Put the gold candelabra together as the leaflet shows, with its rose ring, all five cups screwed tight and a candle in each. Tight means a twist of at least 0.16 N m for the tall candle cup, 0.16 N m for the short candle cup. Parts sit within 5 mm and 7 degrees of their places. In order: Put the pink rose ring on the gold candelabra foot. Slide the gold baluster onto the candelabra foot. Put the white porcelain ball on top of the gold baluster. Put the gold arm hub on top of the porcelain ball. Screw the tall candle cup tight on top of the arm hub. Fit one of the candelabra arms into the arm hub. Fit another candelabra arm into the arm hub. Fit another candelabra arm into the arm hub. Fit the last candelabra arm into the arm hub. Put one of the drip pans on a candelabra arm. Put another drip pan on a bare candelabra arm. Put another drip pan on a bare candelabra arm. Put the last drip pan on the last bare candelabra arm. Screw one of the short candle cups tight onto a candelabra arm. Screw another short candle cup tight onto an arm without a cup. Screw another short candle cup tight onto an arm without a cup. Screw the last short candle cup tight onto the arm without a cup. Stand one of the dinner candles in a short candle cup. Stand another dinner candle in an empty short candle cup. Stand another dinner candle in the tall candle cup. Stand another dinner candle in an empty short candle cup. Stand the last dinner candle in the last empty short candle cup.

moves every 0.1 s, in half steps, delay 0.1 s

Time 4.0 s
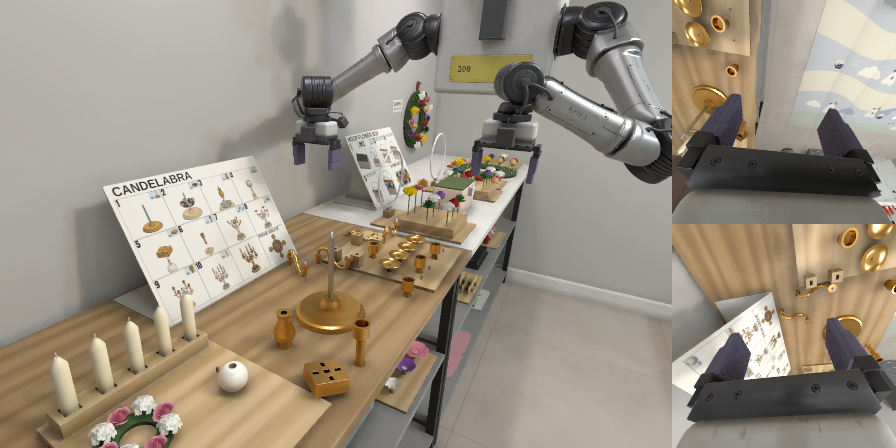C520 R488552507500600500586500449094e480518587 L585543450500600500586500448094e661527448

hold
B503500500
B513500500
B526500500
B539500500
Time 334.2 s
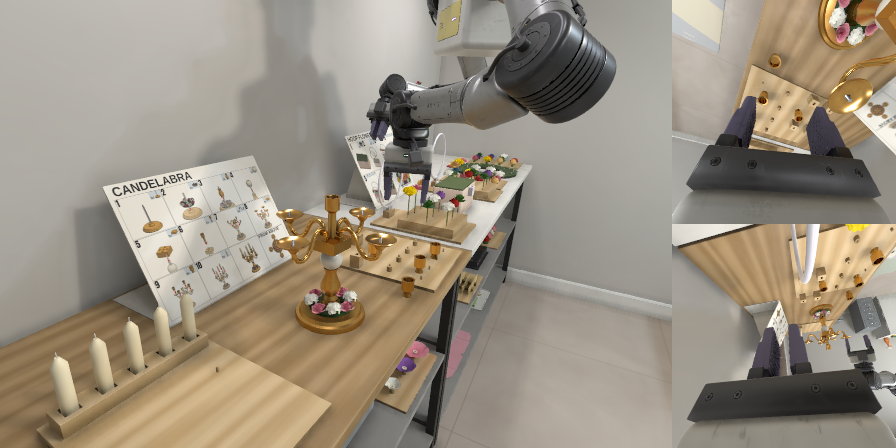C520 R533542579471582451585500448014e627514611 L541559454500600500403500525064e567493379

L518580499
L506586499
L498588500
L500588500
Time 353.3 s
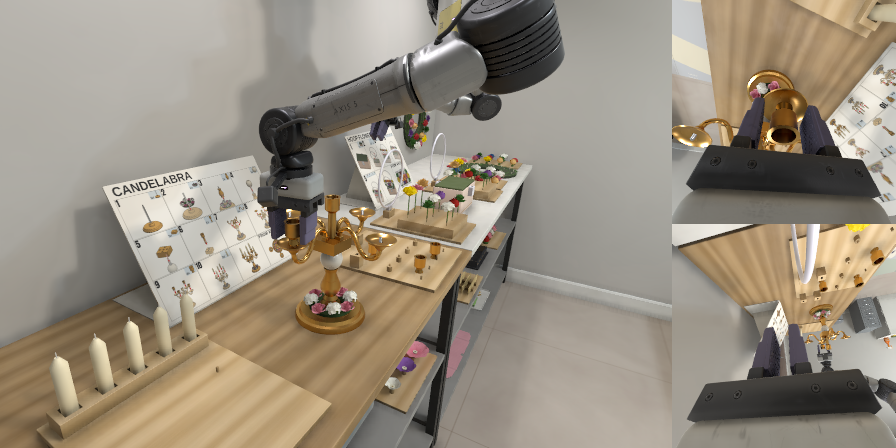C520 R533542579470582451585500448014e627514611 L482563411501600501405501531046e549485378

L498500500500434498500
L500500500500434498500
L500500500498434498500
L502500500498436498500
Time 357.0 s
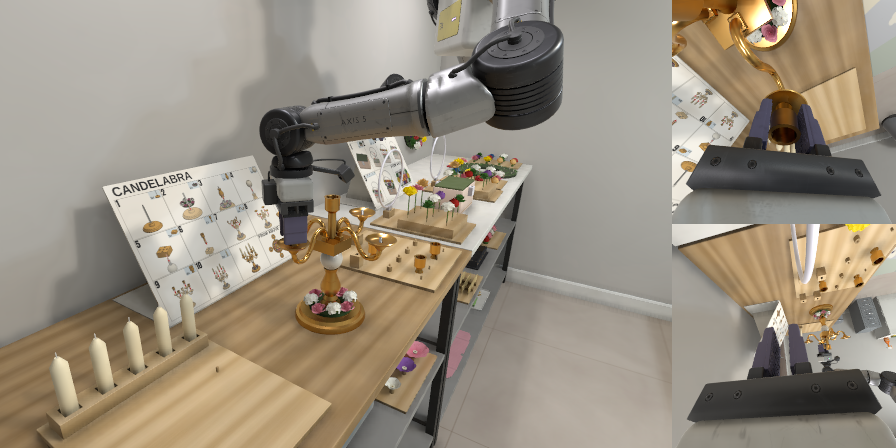C520 R533542579470582451585500448014e627514611 L482563411501600502528502404030e555495383

L500500500500500500496
hold
hold
hold
hold
hold
L500500500500500500505
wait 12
L500500500500516500500
L500500500500546500500
L500500500500570502500
L500500500502580502500
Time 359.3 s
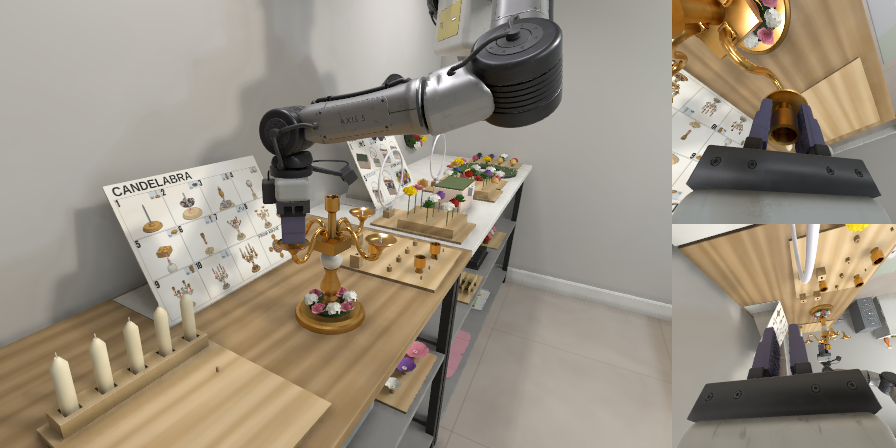C520 R533542579470582451585500448014e627514611 L482563411501600502500502400030e554494382

L502500500502582500500
L500500500502582500500
L500500502502582502500
L500500500502582502500
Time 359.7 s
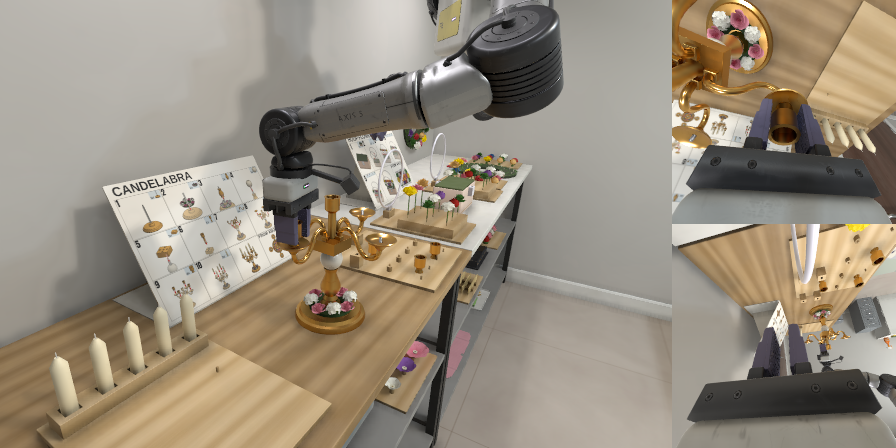C520 R533542579470582451585500448014e627514611 L482563411501600501446502416030e553491380

L502498500502582500500
L502498500502582500500
L500498502502582500500
L500500502502582500500
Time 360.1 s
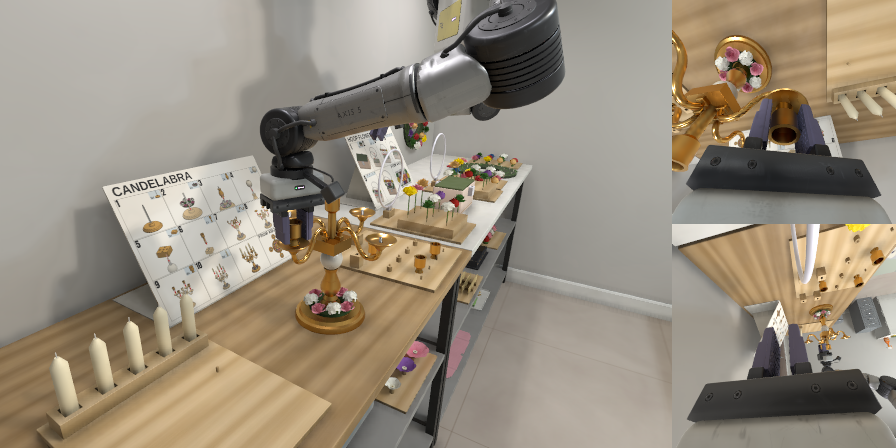C520 R533542579470582451585500448014e627514611 L482563411501600501408501460030e551488379

L500500500502582500500
L502500500502582500500
L502500500502582500500
L500500500502582500500
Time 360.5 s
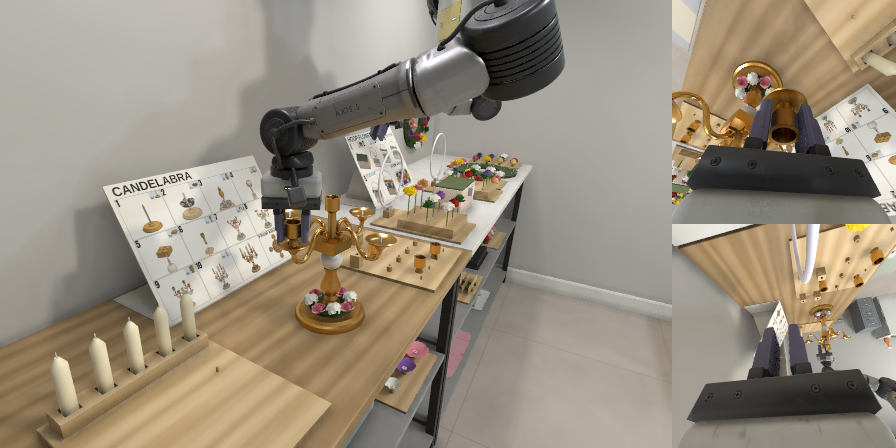C520 R533542579470582451585500448014e627514611 L482563411501600501401501516030e550486378

L500500500502582500500
L500500500500582500500
L500500500500582502500
L502500500502584502500
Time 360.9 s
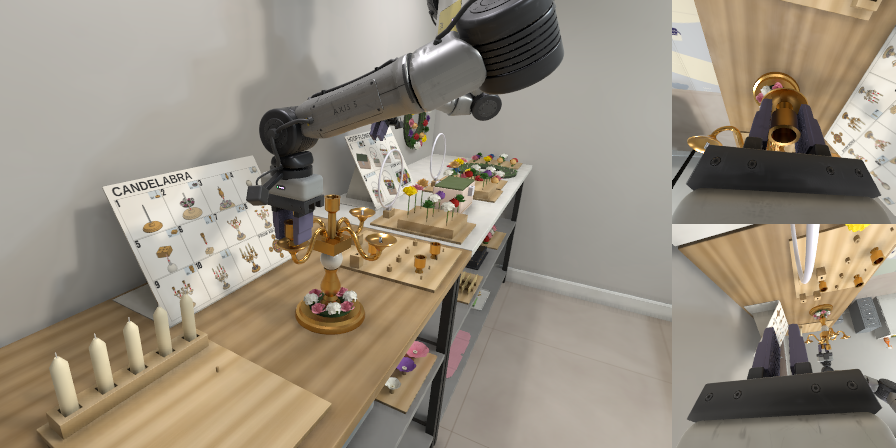C520 R533542579470582451585500448014e627514611 L482563411501600501427500568030e548484378

L502500500502582502500
L500500500502582500500
L500500500502582500500
L500500500502582502500
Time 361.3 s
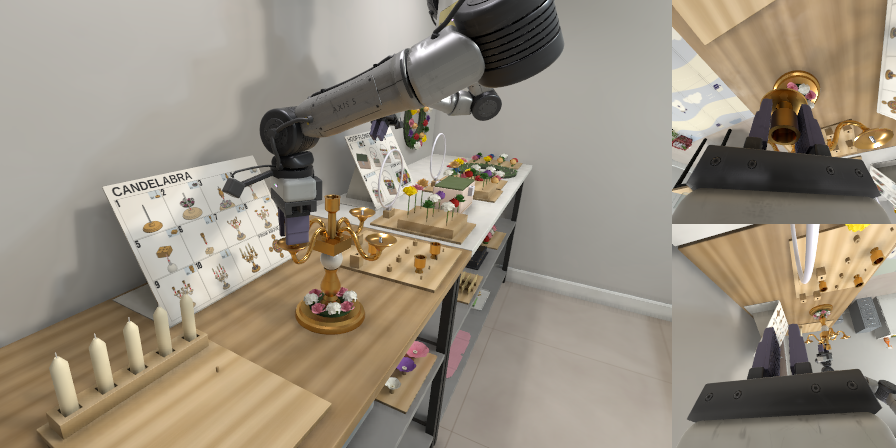C520 R533542579470582451585500448014e627514611 L482563411501600502476499597030e547482377

L500500500502568502500
L500500500500538500500
L500500500500512500500
hold
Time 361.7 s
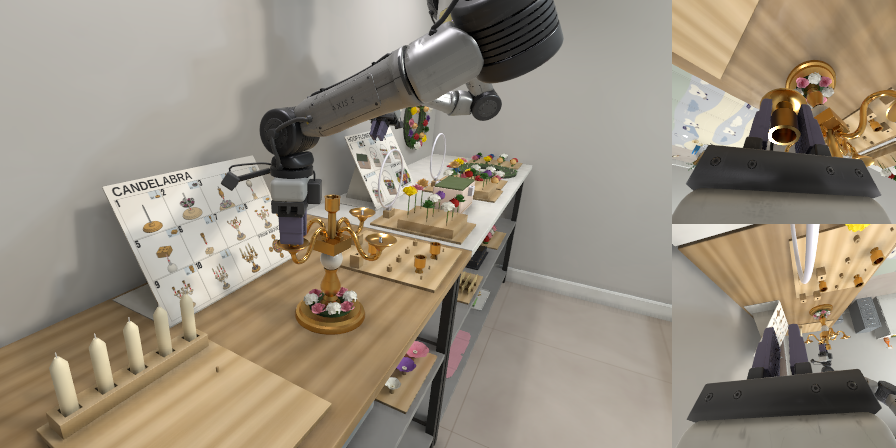C520 R533542579470582451585500448014e627514611 L482563411501600501507499600030e547481377

hold
L500500500500500500516
hold
hold
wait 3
